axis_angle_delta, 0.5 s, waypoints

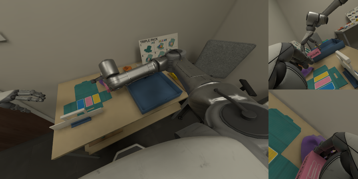R 587 -4 120, 0 0 -100, 99 15 0, 89, tips 10 -1 134, 25 104 137, 6 104 136, -11 104 132. L 546 401 151, -12 -50 -86, -10 86 -49, 104, tips 9 10 133, 25 -112 135, 6 -112 136, -11 -113 131. Base. Camera 127 -25 588, 59 -23 -78, -36 -93 0

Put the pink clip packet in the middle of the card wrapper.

right position: -0.3 14.3 -2.8; rotation: -0.03 -0.05 -1.00 2.5; gripper: 7.4; thumb: -0.3 3.1 -0.1; index: -0.1 -1.6 0.2; middle: 0.0 -0.7 0.0; ring: 0.0 -0.6 0.1
left position: 0.0 0.0 0.1; thumb: 0.1 0.0 0.1; index: 0.0 0.0 0.0; middle: 0.0 0.0 -0.1; ring: 0.0 0.0 0.0
base: 0.0 0.0 0.0
